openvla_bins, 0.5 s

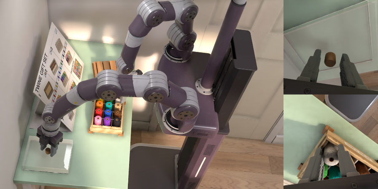R -102 15 1850, -13 62 77, 68 62 -38, 31. L -388 230 1645, -22 71 67, 84 48 -23, 40. Base. Camera 1522, 13 -62 -77

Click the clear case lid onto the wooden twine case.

128 128 128 128 128 128 118 128 129 128 128 128 128 1 128 128 128
